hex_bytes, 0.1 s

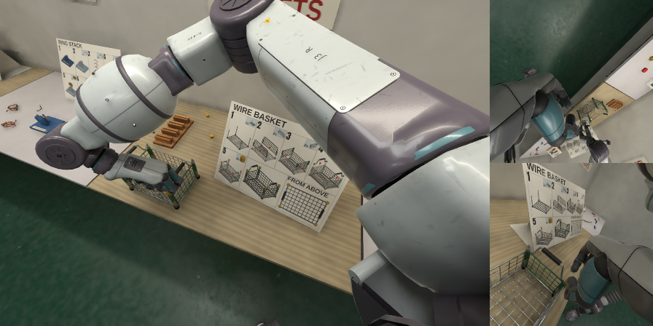R -237 507 313, 11 99 5, 99 -10 -13, 3, tips 24 41 133, 27 75 135, 9 54 93. L -724 345 37, 69 -3 72, -6 -100 2, 5, tips 24 -40 133, 27 -76 136, 9 -54 93. Base. Head -27 51. Camera 1481, 0 77 63, 100 0 0

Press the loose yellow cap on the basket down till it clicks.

7FF7FA804800800800FEE80080080080F7EA801800800800800800800800800800F5D800800800800800800800800800800800800800800
